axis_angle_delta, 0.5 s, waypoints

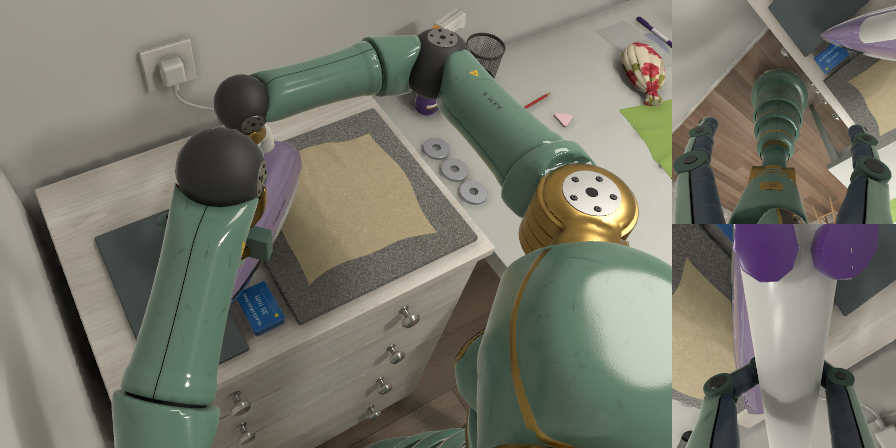R 448 -238 966, 11 -7 -99, 99 13 10, 0, tips 0 -4 92, 0 2 92. L 358 -17 1108, 0 0 -100, 0 -100 0, 83, tips 0 50 96, 0 -49 97. Camera 216 251 1642, 10 -56 -82, -96 -27 6

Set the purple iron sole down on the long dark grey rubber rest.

right position: 7.9 8.7 0.1; rotation: 0.01 -0.01 1.00 33.4; thumb: 0.0 2.5 -2.2; index: 0.0 -3.3 -3.8
left position: 0.0 0.0 0.0
